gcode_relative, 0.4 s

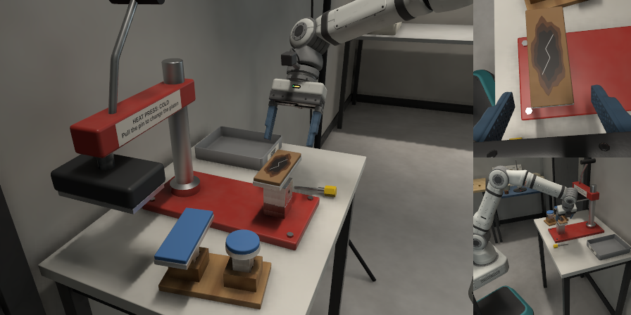R 528 -254 166, 23 49 -84, 90 -43 0, 84. Camera 615 509 506, 3 -89 -45, -100 -2 -3

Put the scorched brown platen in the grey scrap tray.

G91 G1 X11.4 Y27.9 Z-25.8 A0.0 B0.0 C0.5 S71.6
